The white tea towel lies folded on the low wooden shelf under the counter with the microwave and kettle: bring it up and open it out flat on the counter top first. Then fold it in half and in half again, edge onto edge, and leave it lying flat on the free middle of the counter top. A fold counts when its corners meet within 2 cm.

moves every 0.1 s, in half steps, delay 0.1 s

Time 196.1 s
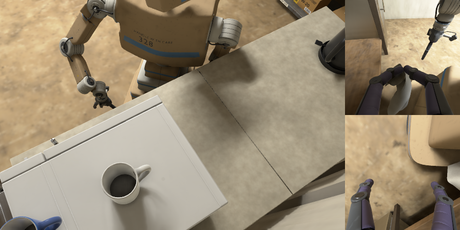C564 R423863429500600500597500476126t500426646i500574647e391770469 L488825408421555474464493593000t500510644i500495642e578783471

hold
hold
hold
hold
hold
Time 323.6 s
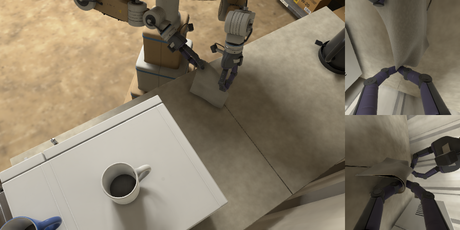C564 R537704397572541443513412453000t500494647i500510648e433682457 L562707377505593463567524570000t500497643i500482645e568689454

R479514481508508492500 L477512479506500494500
R471508473510510490500 L469508469506500494500
R468508466513512489500 L466508462506500494500
R468510464513512489500 L464510458506500492500
R470518463512512491500 L464518458508500492500
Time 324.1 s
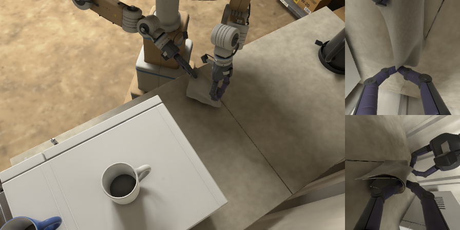C564 R530708389570540441500417444000t500494647i500510648e431682458 L554711369512595470568514571000t500497643i500482645e570688442

R470526463513512489500 L462526456508500492500
R468532462513512489500 L462532456508500494500
R468538464513512489500 L462534456508500494500
R473538469512512491500 L466534462508500492500
R479538475510510492500 L471532469508500492500
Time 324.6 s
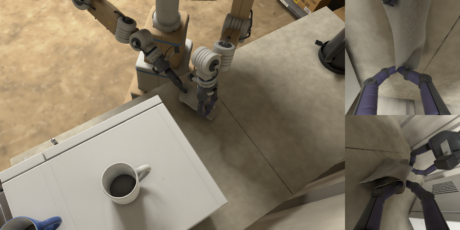C564 R522717378568540438485425435000t500494647i500510648e431682458 L545720357519596478569503572000t500497643i500482645e568682425

R481540477508508492500 L477534473508500492500
R483538479506506494500 L479530477506500494500
R488522489504504498500 L489518487
R494504498
hold
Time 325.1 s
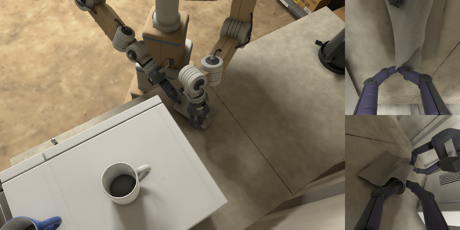C564 R518726373566541437478430432000t500494647i500510648e434682456 L540727351525595484569495573000t500497643i500482645e565676414

hold
hold
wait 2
R500496500 L498496502
hold
hold
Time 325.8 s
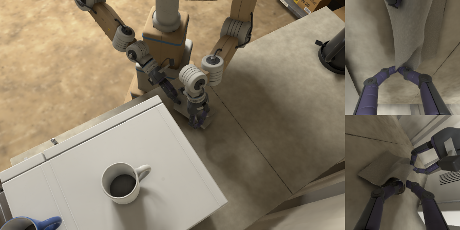C564 R518726372566541437478430432000t500494647i500510648e434682456 L540727351524596483569495572000t500497643i500482645e566676414

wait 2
R492510494506504492500 L498506498
R485522481513508487500 L498516492
R483524477515510485500 L499520488
R485522481515510487500 L498520490
R489520487515508487500 L498516494
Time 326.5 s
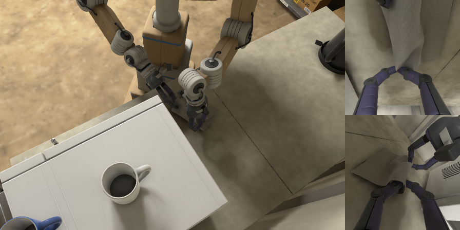C564 R516730369566540437470437428000t500494647i500510648e437681455 L540730349525595483569495573000t500497643i500482645e566675412

R490516492513508489500 L500514496
hold
R498500502502502498500
hold
hold
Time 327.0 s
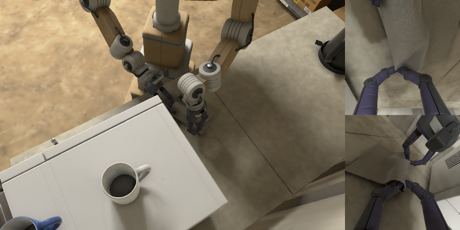C564 R515733366566540437461446425000t500494647i500510648e439680453 L540734348524596483569495572000t500497643i500482645e566674411

Rt500527484i500461475 Lt500482489
Rt500518489i500471483 Lt500491494i500523491
Rt500501496i500491494 Lt500510501i500508498
Rt500489499i500506498 Lt500522503i500498502
Rt500488500i500509499 Lt500524503i500495502
Rt500488500i500511500
Rt500495500i500506501 Lt500506501
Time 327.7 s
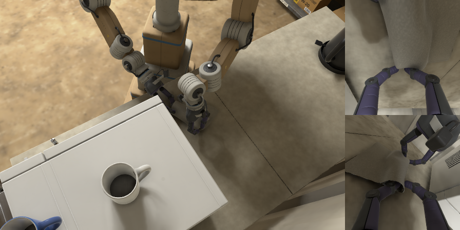C564 R515733366566541437461446425011t500485646i500513646e439680453 L540734348524596483569495572017t500516646i500483646e566674411

Rt500499500i500502500
Rt500501500 Lt500499500
Rt500501500
R496494504 L500492502
R487494511 L502486500
R479494519 L502476500
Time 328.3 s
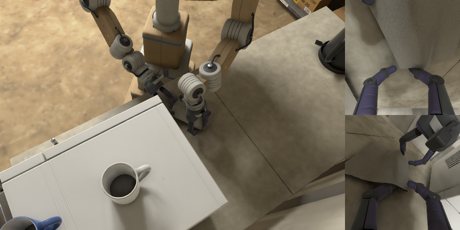C564 R514733366566541437461446425021t500481646i500518646e439680453 L540733348524596483569495572026t500522646i500479647e566674411

R467492530502502498500e457510522 L504462504
R454490538506504494500 L509452512
R450480542511506488500 L513448523
R448466542517510483500 L517448533
R456456534519512481500 L518456537
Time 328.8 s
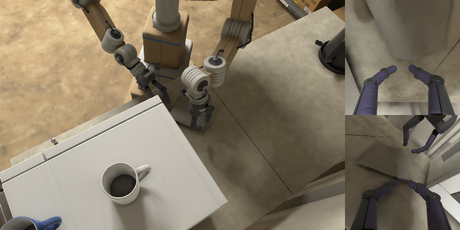C564 R505731374566541437457451424021t500481646i500518646e427683462 L542724349524596483569496572026t500522646i500479647e566676414

R467452526519512481500 L518466535
R479456519519510481500 L515478529
R487466513517510483500 L511486523
R494480508 L505492514
hold
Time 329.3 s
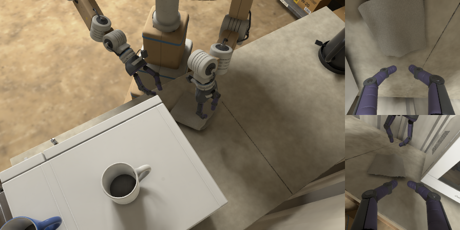C564 R497720380566541437442473423021t500481646i500518646e419684471 L546716357524596483569496572026t500522646i500479647e566680421

hold
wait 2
R502498502
hold
R502498502
hold
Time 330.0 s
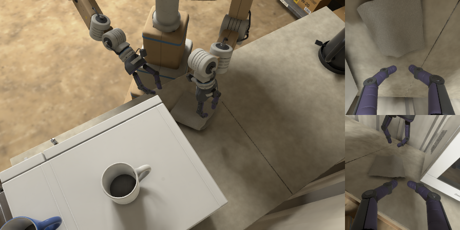C564 R497720381566541437442475423021t500481646i500518646e418684471 L546716358524596483569495572026t500522646i500479647e565680421

hold
hold
L503522512496490506500
L507548524492478510500
L509556532487472511500
L511552533487470513500
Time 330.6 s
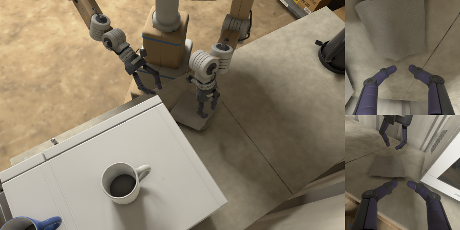C564 R497720381566541437442475423021t500481646i500518646e419684471 L547720359523596483565498576026t500522646i500479647e568682424

L509544528489474512500
L505536520492480508500
L503528514496488506500
L502518508
L500510504
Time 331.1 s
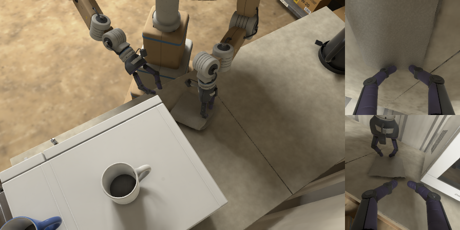C564 R497720381566541437442475423021t500481646i500518646e419684471 L549733366518596479545511589026t500522646i500479647e577685432

L500508502
hold
hold
hold
L500500498t500506500i500494500
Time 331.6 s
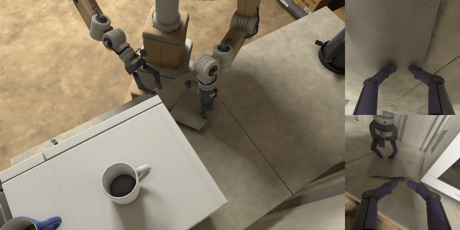C564 R497720381566541437442475423021t500481646i500518646e419684471 L549735366518596479545511589026t500521646i500479647e578685432

L504502496502500498500t500520500i500482500
L510502496t500536498i500471500
L516500497502500498500t500543496i500469499
L522502499t500540495i500470498
L528502497502500500500t500526495i500480497
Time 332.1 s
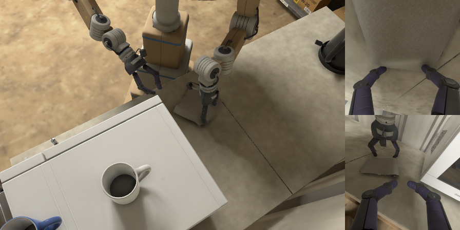C564 R497720381566541437442475423021t500481646i500518646e419684471 L550735364519596480545509589079t500551645i500455647e577685431

L534500498t500512497i500496499
L538498496t500501500i500504501
L544498496500500498500t500494502
L546498498t500490504i500504501
L548498498t500489504
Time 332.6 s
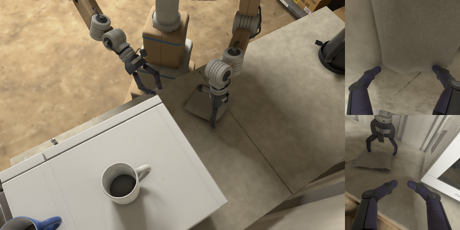C564 R497720381566541437442475423021t500481646i500518646e419684471 L561736363520596482545507589112t500572641i500444646e579685432

L550498496500500500500t500488504
L554500496t500489503
L554500496500502498500t500490502
L554500496t500492501
L554502496t500494501
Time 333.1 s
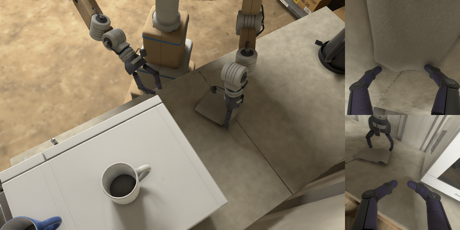C564 R497720381566541437442475423021t500481646i500518646e419684471 L574735362521596484545505589095t500556646i500445646e582685434

L552502496500500500500
L548502498
L544502498t500501500
L540500498
L536500496t500502500
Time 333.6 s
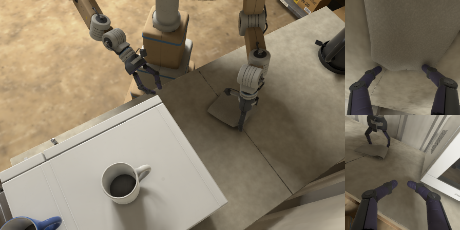C564 R497720381566541437442475423021t500481646i500518646e419684471 L585735360521597485545505589091t500552646i500445646e585685435

L530500497t500502500
L526500497t500502500
L520500497t500502500
L514500499500500500500t500502500
L508500500t500502500
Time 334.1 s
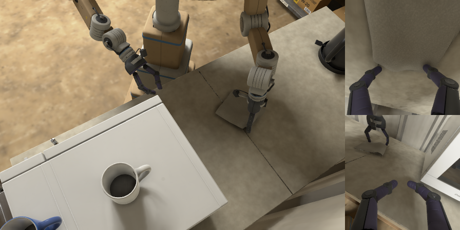C564 R497720381566541437442475423021t500481646i500518646e419684471 L593735359521597485545505589093t500555646i500445646e586685434

L502500500
hold
hold
L500488502
L498474504498500500500
L496452506494500498500
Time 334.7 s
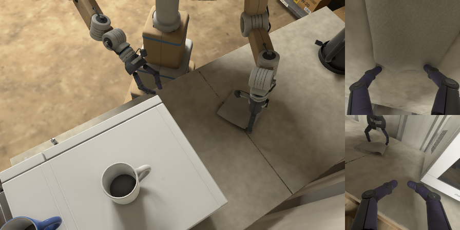C564 R497720381566541437442475423021t500481646i500518646e419684471 L594735359521597485545504589095t500556646i500445646e586684433

L494434510490500496500t500499500e474506505
L489420518486500495500e467508511
L487414521484500493500
L487414523482500491500
L487420523482500491500
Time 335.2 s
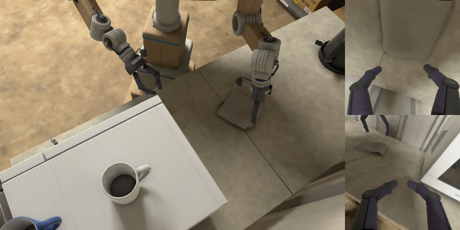C564 R497720381566541437442475423021t500481646i500518646e419684471 L593718361524594475545512588094t500556646i500445646e580686437

L487434521482500493500
L491450518486500495500
L494472510492500498500
hold
L500496502
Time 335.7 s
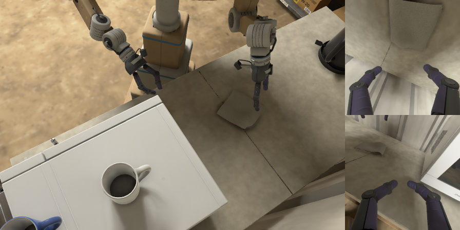C564 R497720381566541437442474423021t500481646i500518646e419684471 L590703365529588463546521586094t500556646i500445646e577687441

hold
L500498504t500494500i500506500
L500504504502498500500t500488500i500512500
L500512506504498502500i500512500
L500526508506498504500t500493500i500512500
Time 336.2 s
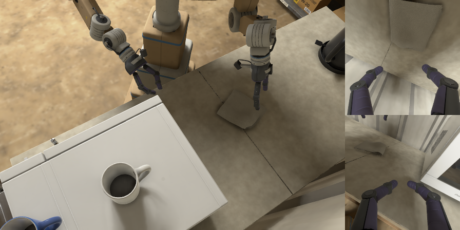C564 R497720381566541437442474423021t500481646i500518646e419684471 L590703365529589464546520586083t500550646i500450646e578687441

L500540510510496506500t500496500i500512500
L502548510510494506500t500496500i500505500
L501556512512494509500t500495500i500505500
L501560514512496509500t500499500i500504500
L499558514512496509500t500491499i500517497
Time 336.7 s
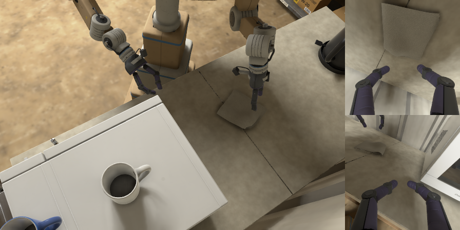C564 R497720381566541437442475423021t500481646i500518646e419684471 L591715368525593472541515590060t500540646i500463647e579688443

L502552510510496506500t500495500i500502500
L502546508508496504500t500495500
L500536506504496502500
L498530506502498502500
L498524504i500499500
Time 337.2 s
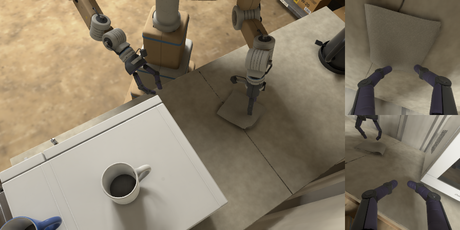C564 R497720381566541437442475423021t500481646i500518646e419684471 L591729370521596481537510592049t500534646i500468646e582688445

L500520504
L500516502
L500514502
hold
hold
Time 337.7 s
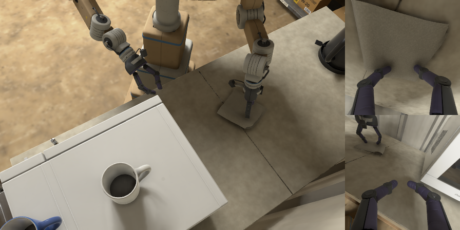C564 R497720381566541437442474423021t500481646i500518646e419684471 L591735370521596482537509592050t500533646i500467646e585687446

Lt500501501
hold
hold
L498502500502500500500t500508501i500494500
L496502496t500522500i500482500
L496502494502500500500t500530499i500480500
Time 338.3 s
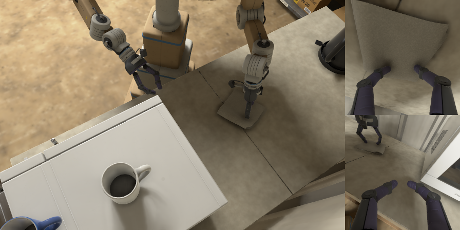C564 R497720381566541437442475423021t500481646i500518646e419684471 L591735370521596483537508593054t500535646i500464647e585687445

L498502498t500529498
L498504500500500500500t500522497i500488500
L498502496500500500500t500514497i500487499
L498502496i500485499
L498502496500500500500t500507498i500484499
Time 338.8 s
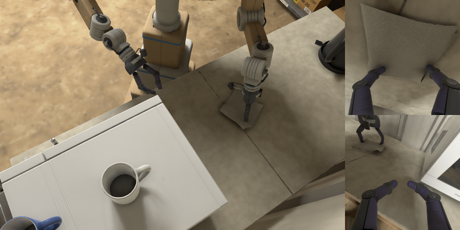C564 R497720381566541437442474423021t500481646i500518646e419684471 L590735368522596485537506593090t500561645i500454647e585687442

L496500496t500499500i500490499
L496498496500500500500t500495501i500495499
L498496496t500487503i500505501
L498496496500500500500t500480503i500518502
L496498496t500473501i500532500
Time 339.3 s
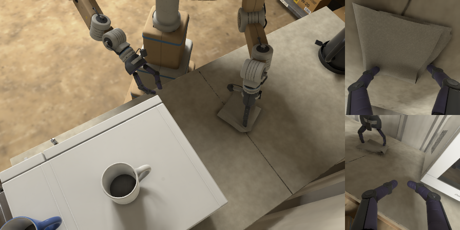C564 R497720381566541437442474423021t500481646i500518646e419684471 L589736367522596485537506593106t500563644i500440646e585687441

L496498496t500470498i500541495
L496498496500500500500t500479498i500528496
L498496496t500489498i500512497
L498496498i500498500
Lt500490499i500503500
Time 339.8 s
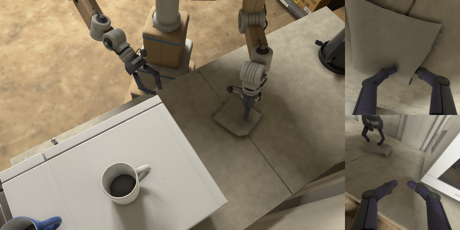C564 R497720381566541437442475423021t500481646i500518646e419684471 L589736365522596486537505593030t500528644i500481644e585686439

Lt500493500i500500501
Lt500514502i500481503
Lt500530503i500468503
Lt500531501i500468501
Lt500522499i500478499
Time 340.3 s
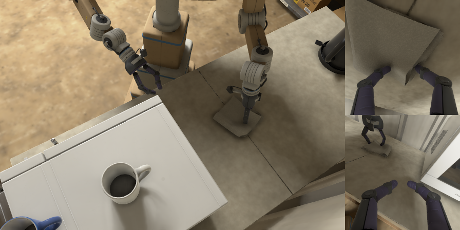C564 R497720381566541437442474423021t500481646i500518646e419684471 L589735365522596485537506593065t500541647i500460647e585686439

Lt500515499i500485499
Lt500510499i500490499
Li500493499
Lt500502499i500496499
Lt500496501i500499500
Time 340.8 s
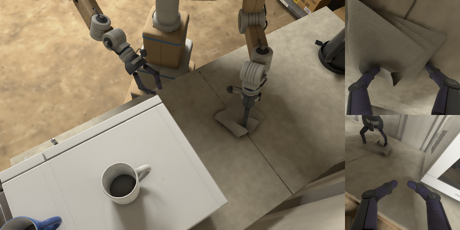C564 R497720381566541437442474423021t500481646i500518646e419684471 L589736365522596485537506593104t500561645i500441646e585686439

Lt500494501i500501500
Li500502500
L500490502i500503500
L498478502i500503501
L498462502i500503501
L500446502i500503501
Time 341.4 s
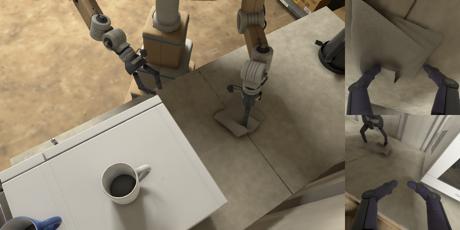C564 R497720381566541437442474423021t500481646i500518646e419684471 L589733365522596485537506593096t500556646i500443646e584686438

L500440502
L498440504
L498450504e473496479
L500462504
L500478502
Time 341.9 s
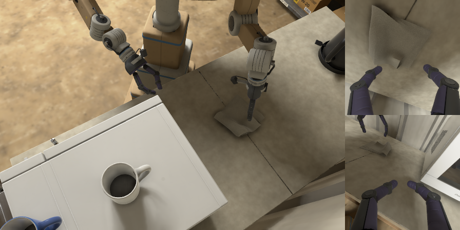C564 R497720381566541437442474423021t500481646i500518646e419684471 L589720365522597485537506593093t500556646i500445647e577686436

L500490502
hold
hold
hold
Le514500499
Le530500503
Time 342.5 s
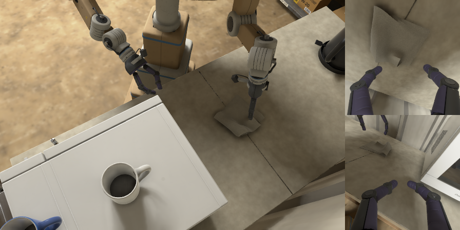C564 R497720381566541437442475423021t500481646i500518646e419684471 L589718365522596485537506593093t500556646i500445647e575686434

Le542498506
L500496502500500500500e546496504
Le544494500
Le544492498
Le542488494
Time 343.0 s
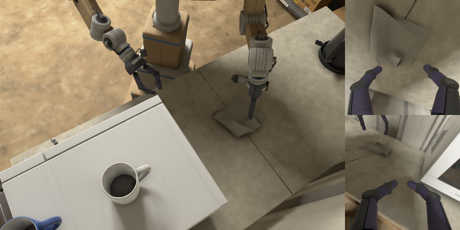C564 R497720381566541437442474423021t500481646i500518646e419684471 L589717365522596486537505593093t500556646i500445647e585685436

Le540486492
L500500504502510498500t500489500i500511500
L498502504506524496500e506498496
L496502504508534496500t500491500i500511500
L496500504506538496500t500495500i500511500
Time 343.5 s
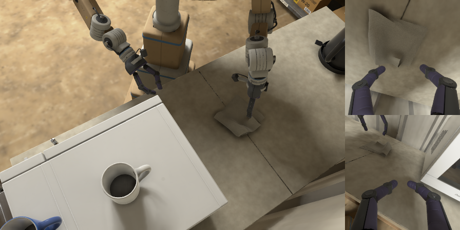C564 R497720381566541437442474423021t500481646i500518646e419684471 L589718365522596486548502588075t500546646i500454647e593683435

L496500506502540498500t500496500i500512500
L494502506498540500500t500495500i500512500
L492502506498538502500t500492500i500512500
L492502506500540502500t500488500i500511500
L490502506500540500500t500488500i500506500
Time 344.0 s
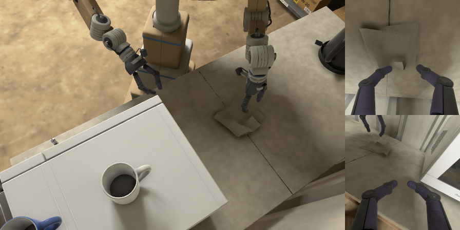C564 R497720381566541437442474423021t500481646i500518646e419684471 L587719366516597480576501565050t500537646i500471647e589685440

L490502508498540498500i500501500
L490502508498538498500t500494499i500512497
L490502508500538500500t500496500i500502500
L488502507500540500500t500493498i500510497
L488502507500540500500t500499500i500496501
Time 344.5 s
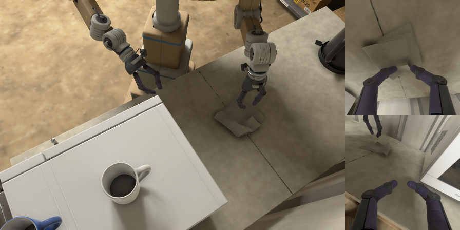C564 R497720381566541437442474423021t500481646i500518646e419684471 L584721367508597475594501534028t500525646i500480646e582688445

L490504508500540500500
L490508506500538498500t500502501
L490510506500538498500
L492510506500540500500
L492510506498538500500
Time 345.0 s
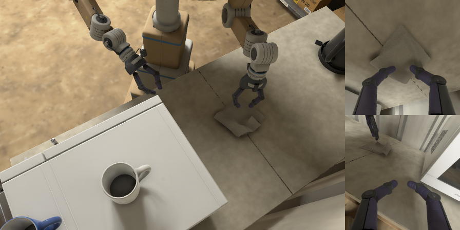C564 R497720381566541437442474423021t500481646i500518646e419684471 L582723368499597474600500498030t500524646i500477647e572688447

L492512504498538500500
L494512504500540498500
L496510504500540498500
L498514504500538500500
L498516502500538500500
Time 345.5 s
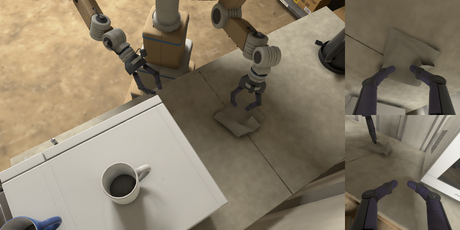C564 R497720381566541437442475423021t500481646i500518646e419684471 L580727369490596476593500462031t500524646i500477647e562687445

L500520502500538498500
L502520500500540498500
L500520500500536500500
L500520502498528500500
L500518502498518500500
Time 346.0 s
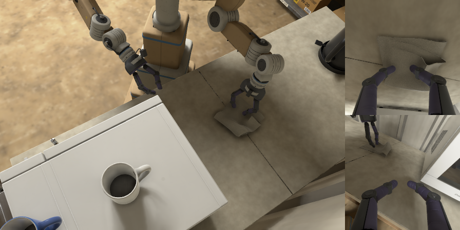C564 R497720381566541437442475423021t500481646i500518646e419684471 L580733368483597480576500435031t500524646i500477647e558686439

L500514504
L496506502
L490504504
L476504503
L460502502i500497501
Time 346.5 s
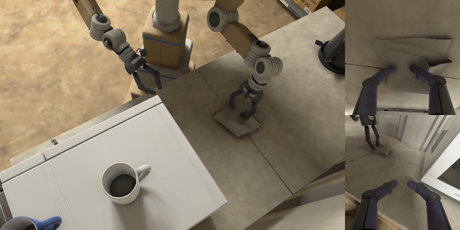C564 R497720381566541437442474423021t500481646i500518646e419684471 L578736368481596481571500429028t500524646i500479645e558685439

L444502501i500495502e505506526
L434502503e509508528
L422502504i500494502
L414502502i500493503
L412500502i500492503
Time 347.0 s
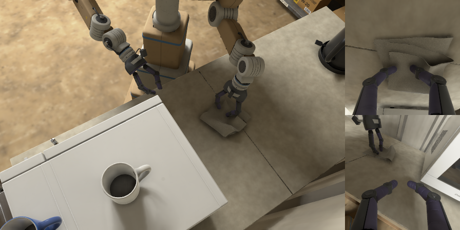C564 R497720381566541437442475423021t500481646i500518646e419684471 L562736368482596481571499430028t500524646i500480645e559687445

L410502502i500492503
L414502504i500492503
L420502504
L428502503i500491502
L440502503i500491502
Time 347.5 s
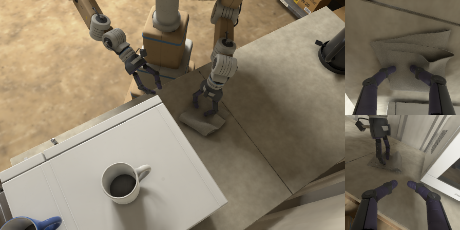C564 R497720381566541437442474423021t500481646i500518646e419684471 L540735368482596481571499429029t500524646i500478646e561687446

L454502504
L470502505
L482496503i500493502
L492484504
L504470498500502500500i500495502
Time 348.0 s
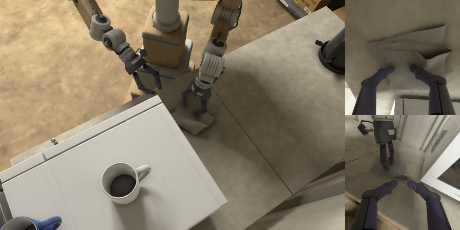C564 R497720381566541437442475423021t500481646i500518646e419684471 L532735368481596481571500429035t500524646i500473647e561687444

L517458489500504500500i500501500
L531456475500510500500i500505499
L548460462500514500500i500506498
L556470453500518500500
L558480453500518500500i500503499
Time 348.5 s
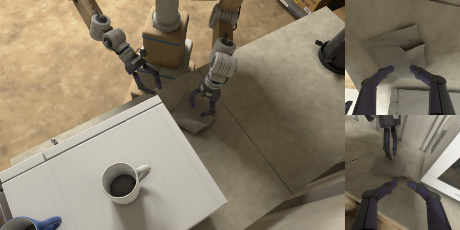C564 R497720381566541437442475423021t500481646i500518646e419684471 L539725362480596483565500424033t500524646i500475647e559686439

L550490460500516498500
L537496472500510498500i500501500
L523498483498506500500
L508496494498502500500
L500496502
